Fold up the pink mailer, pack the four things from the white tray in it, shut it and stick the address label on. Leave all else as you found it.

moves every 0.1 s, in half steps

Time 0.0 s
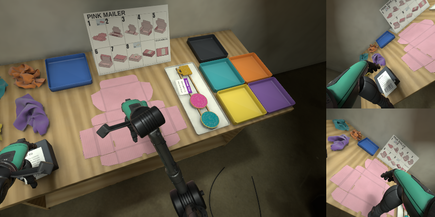C558 R496652325500600500466500594096t515488623i521606624m504606625r487607622l472604602e546669269 L428658289500600500535500406096t515512623i521394624m504394625r487393622l472396602e420675215

hold
E490504
E466512
E432525
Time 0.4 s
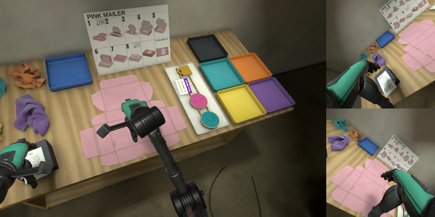C558 R496652325500600500465500594096t515488623i521606624m504606625r487607622l472604602e546669269 L428659289500600500535500406096t515512623i521394624m504394625r487393622l472396602e420675215

E399537
E376545
E371547
E383543
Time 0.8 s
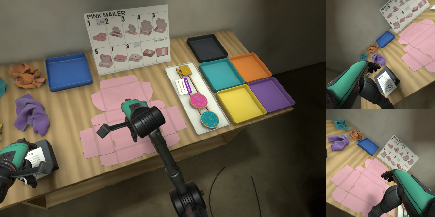C558 R496652325500600500465500594096t515488623i521606624m504606625r487607622l472604602e546669269 L428659289500600500535500406096t515512623i521394624m504394625r487393622l472396602e420675215

E412532
hold
hold
hold
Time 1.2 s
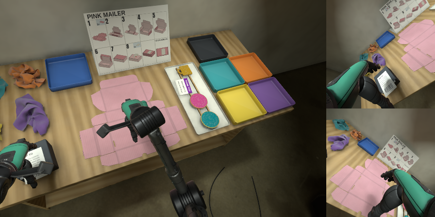C558 R496652325500600500465500594096t515488623i521606624m504606625r487607622l472604602e546669269 L428658289500600500535500406096t515512623i521394624m504394625r487393622l472396602e420675215

hold
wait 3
E505499
E524492
E556481
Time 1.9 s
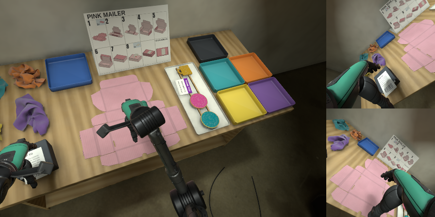C558 R496652325500600500465500594096t515488623i521606624m504606625r487607622l472604602e546669269 L428658289500600500535500406096t515512623i521394624m504394625r487393622l472396602e420675215

E591469
E620460
E636455
E635455
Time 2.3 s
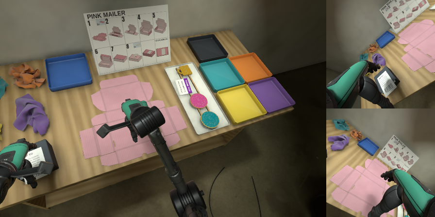C558 R496652325500600500465500594096t515488623i521606624m504606625r487607622l472604602e546669269 L428659289500600500535500406096t515512623i521394624m504394625r487393622l472396602e420675215

E619461
E588471
hold
hold
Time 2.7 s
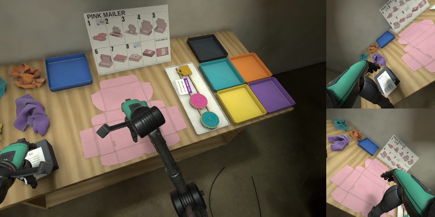C558 R496652325500600500465500594096t515488623i521606624m504606625r487607622l472604602e546669269 L428658289500600500535500406096t515512623i521394624m504394625r487393622l472396602e420675215

hold
hold
hold
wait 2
B500498500
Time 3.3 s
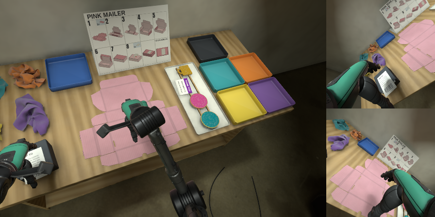C558 R496652325500600500465500594096t515488623i521606624m504606625r487607622l472604602e546669269 L428658289500600500535500406096t515512623i521394624m504394625r487393622l472396602e420675215

B500491500
B500480500
B500468500
B500458500
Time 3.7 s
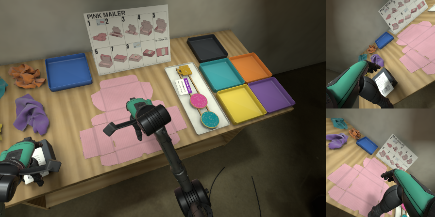C558 R502652327500600500465500594096t515488623i521606624m504606625r487607622l472604602e553669271 L434659292501600500535500406096t515512623i521394624m504394625r487393622l472396602e427675217

B500450500
B500445501
B500444501
B500445500
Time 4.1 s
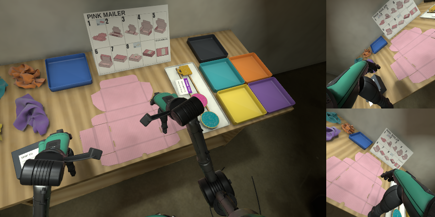C558 R523652335500600500465500594096t515488623i521606624m504606625r487607622l472604602e573669279 L455658299500600500535500406096t515512623i521394624m504394625r487393622l472396602e447675225

B500449500
B500456500
B500465500
B500476500
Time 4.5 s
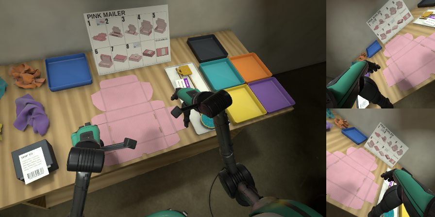C558 R541652341499600500465500594096t515488623i521606624m504606625r487607622l472604602e590669285 L473658306500600500535500406096t515512623i521394624m504394625r487393622l472396602e464675231

B500489500
hold
hold
hold
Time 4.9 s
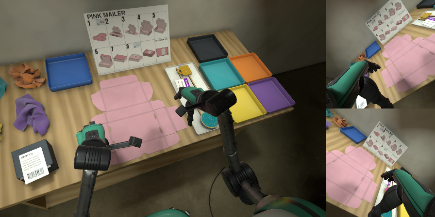C558 R542652342500600500465500594096t515488623i521606624m504606625r487607622l472604602e592669286 L474659307500600500535500406096t515512623i521394624m504394625r487393622l472396602e467674232

hold
hold
hold
hold
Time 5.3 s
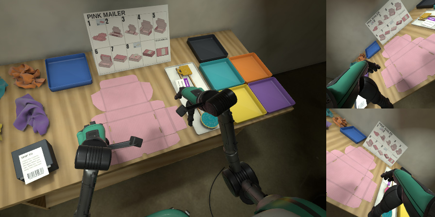C558 R543652342500600500465500594096t515488623i521606624m504606625r487607622l472604602e593669286 L475658307500600500535500406096t515512623i521394624m504394625r487393622l472396602e467675232

hold
hold
hold
hold
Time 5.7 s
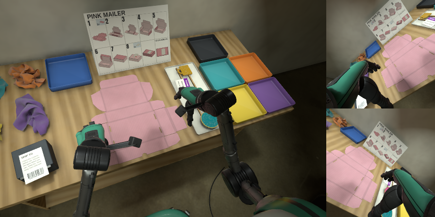C558 R543652342500600500465500594096t515488623i521606624m504606625r487607622l472604602e592669286 L475658307500600500535500406096t515512623i521394624m504394625r487393622l472396602e467675232

Ri498500500m500488501r500494501l500499500
Ri496500500m500457488r500467498l502482507
Ri495500500m502442464r502439474l505451500
Rm502457455r502446453l507438474
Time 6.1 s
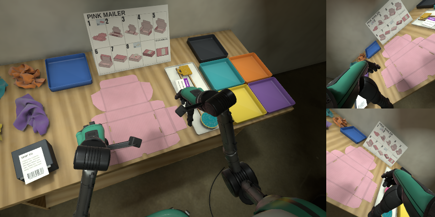C558 R543652342500600500465500594081t515488623i517606624m504562612r486569617l473581609e592669286 L475659307500600500535500406096t515512623i521394624m504394625r487393622l472396602e467675232

Ri498500500m502481466r504471452l505458454
Rr502493474
Rm500498493r500499492l501500481
Rm500500496r500500495l501500493
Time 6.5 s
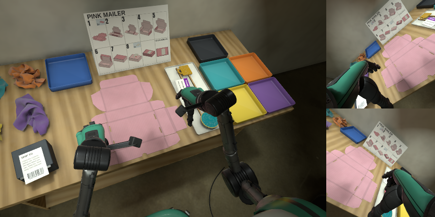C558 R543652342500600500465500594071t515488623i515605624m506543577r490539571l478539563e592669286 L475658307500600500535500406096t515512623i521394624m504394625r487393622l472396602e467675232

R495510496502500501500t500505501i500495501 L501508509500506500500t500495501i500505501m500505500r500505500l500503502e491498497
R488532487506500502500t500510501i500490501 L507528528500516500500t500490501i500510501m500511500r500511500l500508504e474496488
R482552480508500503500t500512501i500488501 L510546542500526500500t500489501i500512501m500512500r500512500l500509504
R478558479508500503500t500511499i500487495 L510554548500530500500t500487500i500512500m500512500r500512500l501508504
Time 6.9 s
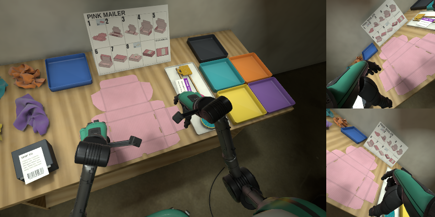C558 R540658340499600503465497594057t515497624i515595625m506544575r490540567l479539560e594673281 L476663312500600499526499403083t515503624i521405626m504404625r487403622l472403606e463674231

R476560478508500503500t500511494i500487488 L512554549501532498500t500488500i500511500m500512500r500512500l501506503
R476558478509500503500t500512486i501487483 L512554549503532499500t500488500i500511500m500512500r500512500l500510502
R476558478509500503500t501511484i501491488 L512552549502530501500t500487500i500511500m500512500r500512500l500511502
R476558478509500503500t500504491i500497494 L512552549502530501500t500489500i500511500m500512500r500512500l500511500
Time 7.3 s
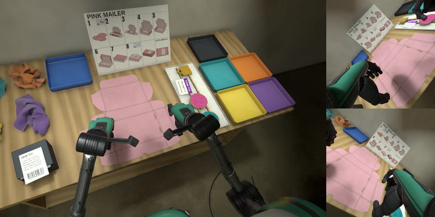C558 R535670336497600509466490593032t516513612i516577609m506544575r490540567l479539560e599678271 L478675321500600499504499400054t515488624i521419626m504419625r488418622l472415609e463674230

R477560476509500503500t500503496i499501500 L512552549503532499500t500490500i500512500m500512500r500512500l500511500
R476560478509500503500t500504498i500498499m500500499r500501499 L512554549503532499500t500491500i500507500m500507500r500507500l500511500
R476558478508500503500t500502498i500499500 L512552549502530501500t500493500i500506500m500505500r500505500l500505500
R475558480508500503500t500502499i500498499r500500499 L511552551502530501500t500497500m500503500r500503500l500504500
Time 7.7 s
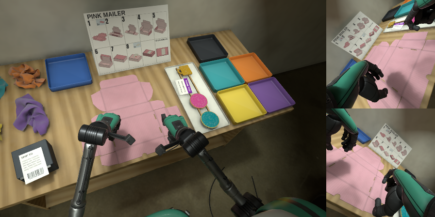C558 R530682332495599515466484593028t516517607i516576607m506544574r490540566l479539560e603681261 L480685331500600499482499402031t515476625i521430626m504430625r488430622l472427609e463672233

R476558478509500505500t500500499i500501500 L512552549501532498500m500501500l500503500
R478560479509500505500 L512552549501532498500t500493498i500505499m500503499e491478531
R479558477509500503500 L512552549503530499500t500499500i500502500m500501500l500501500e485472535
R476558478509500503500 L512552549502530501500i500499500
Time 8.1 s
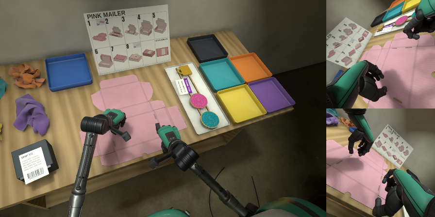C558 R526694328492597521466478591028t516517606i516577607m506544574r490540566l479539560e606683253 L482696342500600499461499408022t515471624i521435625m504433625r488432622l472430609e462668240

R479548482508500503500 L509542540502526501500i500498500e498474535
R489526490 L507522522
hold
R501500498
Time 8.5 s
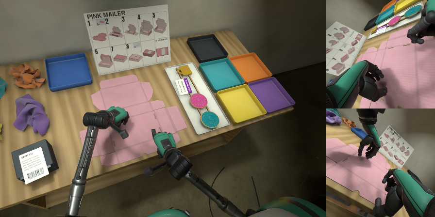C558 R523701325491597524467474591028t516517606i516577607m506544574r490540566l479539560e606683249 L484702347499600499451499413026t515474624i521433625m504433625r488432622l472430609e461664245

hold
R501510503496500499500 L500506500
R499530508491500497500 L499518502
R498546512487500495500 L499530502e490496498
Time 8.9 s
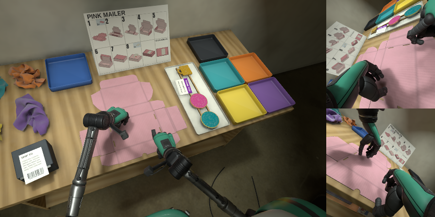C558 R523703326492597521466477591028t516517606i516577607m506544574r490540566l479539560e605683249 L484703347500600500451499413026t515474624i521433625m504433625r488432622l472430609e462665244

R495554513485500494500 L499534502
R496546511487500495500 L498528499501500498500
R498528506 L503520499
R500512500 L500512500
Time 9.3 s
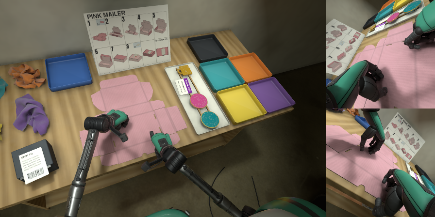C558 R522713328495599513466486593028t516517606i516577607m506544574r490540566l479539560e603683252 L483709347500600500451500413026t515474624i521433625m504433625r488432622l472430609e461665244

R501508498 L502508501
R500508500 Lt500499500
R498504506 L500510500
R497502509
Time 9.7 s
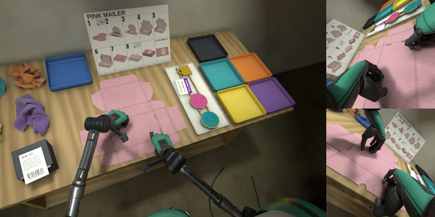C558 R522714328495599513466486593028t516517606i516577607m506544574r490540566l479539560e603683251 L484709347500600500451500413027t515475624i521433625m504433625r488432622l472430609e461665244

R498502512
R498500512
R496500511 Lt500498500
R495502513t500501500
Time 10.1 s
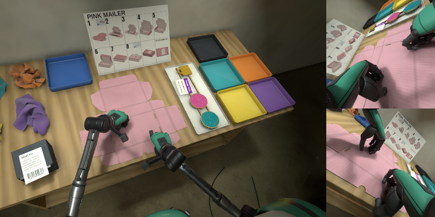C558 R522714329495599513466486593028t516517607i516577607m506544574r490540566l479539560e602683253 L484709347500600500451500413026t514474624i521433625m504433625r488432622l472430609e461664244

R495502513 Lt501499500
R496502511
R496502511
R496502511 Lt502501500
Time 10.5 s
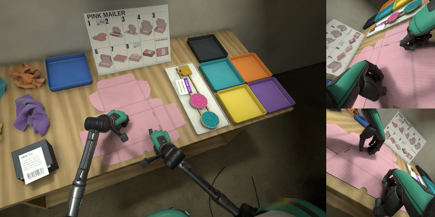C558 R521714331495599513466486593028t516517607i516577607m506544574r490540566l479539560e601683254 L484709347500600500451500413024t514472624i521433625m504433625r488432622l472430609e461665244

Lt502502500
Lt502503501
Rt501502499
Lt503503501
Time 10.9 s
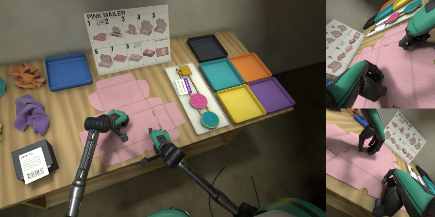C558 R521714332495599513466486593028t516517607i516577607m506544574r490540566l479539560e601683254 L484709347500600500451500413024t514472624i521433625m504433625r488432622l472430609e461665244

L501510498500500500500
L501510498503500499500t503504501
Rt501501500 L500512496506500496500t503504501
L500512496507500494500
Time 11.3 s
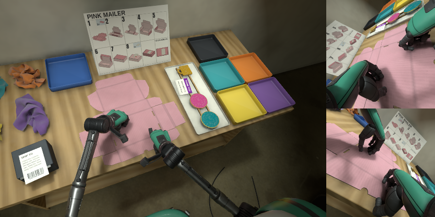C558 R521714332495599513466486593027t516518606i516577607m506544574r490540566l479539560e601683254 L484709347501600503451503413024t514472624i521433625m504433625r488432622l472430609e461665243

L500514496506500496500t504504501
R496500505t502501500 Lt504505501
R495500507
R495498507
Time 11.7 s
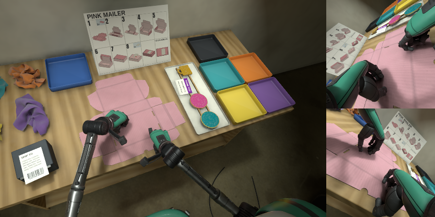C558 R521714332495599513466486593028t516517607i516577607m506544574r490540566l479539560e600683255 L484709347502600506451506413025t514473624i521433625m504433625r488432622l472430609e461666242

R495498507 Lt504505502
R495496507
R495494507t501502499 Lt505505502
R495494507 Lt505506501
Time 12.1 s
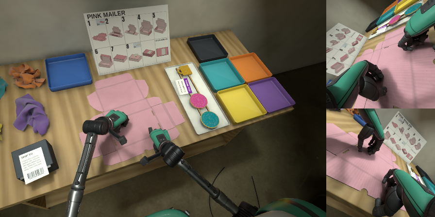C558 R521713333495599513466486593028t516517607i516577607m506544574r490540566l479539560e600683255 L484709348502600506451506413025t514472625i521433625m504433625r488432622l472430609e461666242

R495492507t501502498 Lt505506501
R495492507
R496492505
R496492505 Lt505507501
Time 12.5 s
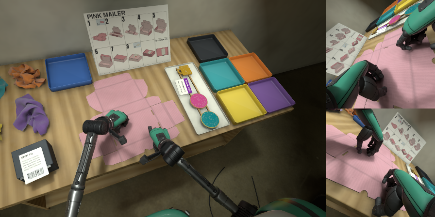C558 R520712334495599513466486593026t517519606i516577607m506544574r490540566l479539560e600683256 L483709348503600506451506413025t515473624i521433625m504433625r488432622l472430609e461666242

Rt499499500
R499496502
Rt499498501
Lt505507502
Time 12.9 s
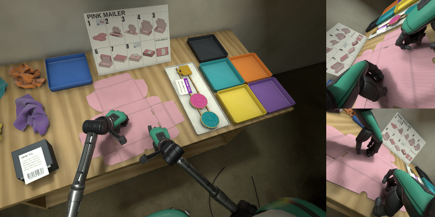C558 R520711334495599513466486593027t516518606i516577607m506544574r490540566l479539560e599683256 L483709348503600506451506413025t515473624i521433625m504433625r488432622l472430609e461666242

hold
R500498504496500499500 L500508494496502500500t505508502
R499490515489496496500e491492529 L496488494490506505500
R496480522483494494500e486486548 L488472493486512510500
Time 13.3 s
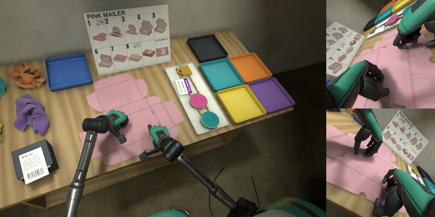C558 R520710335497600509464491593028t516517607i516577607m506544574r490540566l479539560e598683258 L483707347500600501448501415031t519479626i521433625m504433625r488432622l472430609e460665243

R495474526483494494500e490480562 L477472494486520510500t499500500
R495478524482494491500e491478565 L471486491486526510500t496495499
R496476522482494491500 L467492490488528508500t496494498
R498476523481494493500 L467492490490528509500t497496499
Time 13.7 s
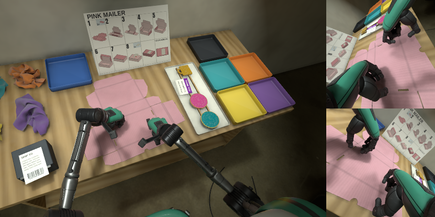C558 R519705340502600496460505592028t516517607i516577607m506544574r490540566l479539560e596678271 L477704345493599493434490426027t516475625i521433625m504433625r488432622l472430609e458659248

R496476522481494493500 L466494489490528509500
R495480519485494494500e483476545 L474494490490524509500
R497488509491496497500 L487496495494514504500
L496500499497506501500
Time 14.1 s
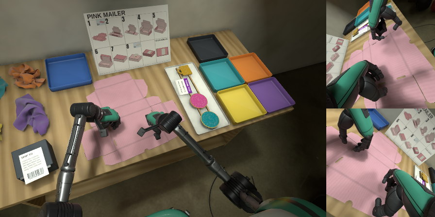C558 R519702342506599487458515589028t516517607i516577607m506544574r490540566l479539560e592674278 L472704343487599489425483436026t515474625i521433625m504433625r488432622l472430609e457654252

hold
R500498500
Lt502499500i500497501
Lt522489498i501484501m500490503r500497501
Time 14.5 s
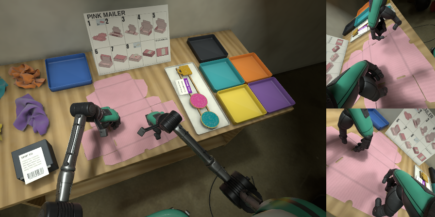C558 R519702343506599487458514589028t516517607i516577607m506544574r490540566l479539560e592674279 L472704343487599489425483437027t517474625i521431626m504432625r488432622l472430609e457654252

Lt544470488i503455494m499464504r499483503l498492500
Lt548452472i505436478m500434491r497452496l493477496
Lt526443459i504449476m500435480r496439484l490459486
Lt496449460i503470479m501458479r496447475l491461480
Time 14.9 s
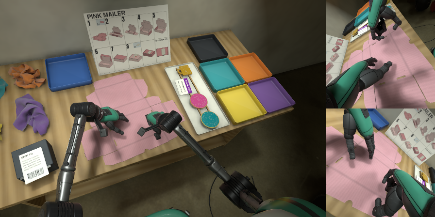C558 R519702343506599487458514589028t516517607i516577607m506544574r490540566l479539560e592674279 L472704343487599489425483436040t570418591i526365606m504361616r484376614l464397602e457654252

Lt488470476i501488489m501483487l495475483
Lt491487489i501494494m500491491r499488489l498488489
Lt496496497m500493493r500495495l499494494
Ri500500501m500500501 Lt497498499
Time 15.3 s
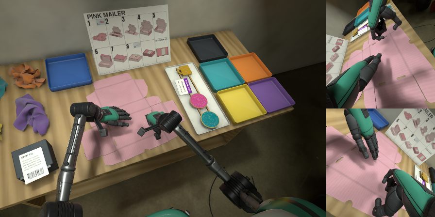C558 R519702343506599487458514589028t516517607i516577607m506544574r490540566l479539560e592674279 L472704343487599489425483436030t558397574i527357597m504347603r482356598l460378586e457654252

Rt501497506i500505508m500500508r500500503 Lt497499501
Rt503488514i501515516m499505527r499500520l501497509
Rt501479516i502524515m498538547r497521547l500506533 Lt499500500
Rt496476509i504519508m498560540r497548552l495535547
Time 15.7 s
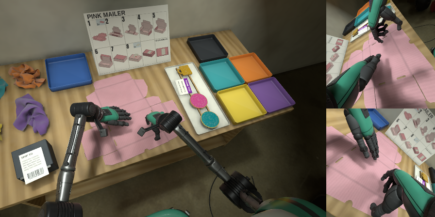C558 R519702343506599487458514589066t518500623i517599625m503563616r489548603l479538584e592674279 L472704343487599489425483436030t555396575i527357597m504346602r482355597l460378586e457654252

Rt499484503i504508501m498554520r498560533l491564532
Rt499493500i503504499m501525502r500546508l495553510
Rt500497499m501509499r501521499l498528495
Rm501504500r500510498l500511495
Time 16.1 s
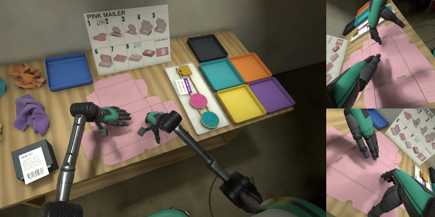C558 R519702343506599487458514589096t516489623i521605624m504604625r488604623l473599605e592674279 L472704343487599489425483436030t555396574i527357597m504346602r482355597l460378586e457654252

Rr500504499l499507497 Li498508509m500503503r501508508
hold
Lm500504503r501507507
Lm500503503
